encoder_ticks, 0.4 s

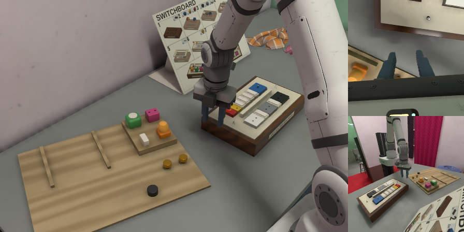R joints 21 39 110 0 31 -130, 531 -179 95, 0 0 -100, -94 -34 0, 38. Torso joints 554. Base. Camera -36 465 788, 59 -51 -62, -66 -75 -1
2284,2491,3301,2045,2399,564,38,554,0,0,2048

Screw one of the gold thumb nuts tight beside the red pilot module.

2145,2480,3353,2051,2359,636,38,554,0,0,2048
